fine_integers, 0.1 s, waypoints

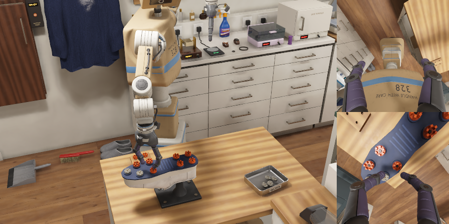R 90 -765 1013, 0 0 -100, 91 -41 0, 34, tips 0 -26 145, 0 25 146. L 283 -27 1268, 0 0 -100, 0 -100 0, 126, tips 0 75 146, 0 -74 147. Base. Camera 362 -1873 1880, -14 86 -50, 99 14 -4
8976,-76500,101327,26343,17110,-4,3447,0,-2581,14548,0,2526,14622,28301,-2726,126820,-31392,1,45,12610,0,7456,14601,0,-7405,14655,0,0,0

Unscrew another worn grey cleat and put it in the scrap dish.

7887,-76965,101369,26866,16151,6,3523,0,-2590,14546,0,2508,14624,28309,-2703,126822,-31399,2,19,12610,0,7457,14601,0,-7405,14655,39,9,-1
